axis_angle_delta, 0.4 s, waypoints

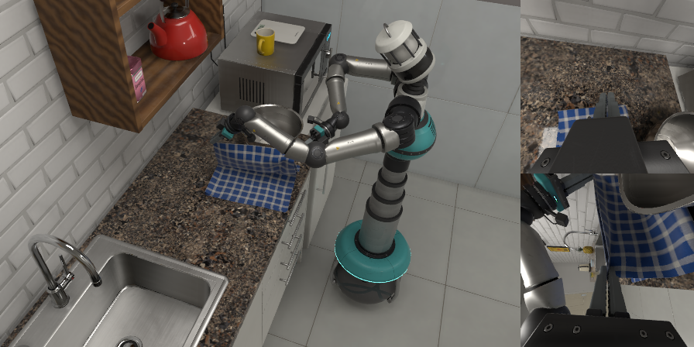R 358 251 1054, 52 81 -28, -14 -24 -96, 3. L 657 301 1078, 63 -14 -77, 7 -97 23, 2. Camera 8 1523 2241, 25 -67 -70, -93 -36 0

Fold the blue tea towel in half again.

right position: -0.3 2.9 -3.1; rotation: -0.59 0.44 0.68 4.8; gripper: 0.0
left position: -0.3 3.1 -3.2; rotation: 0.56 -0.35 0.75 1.2; gripper: 0.4
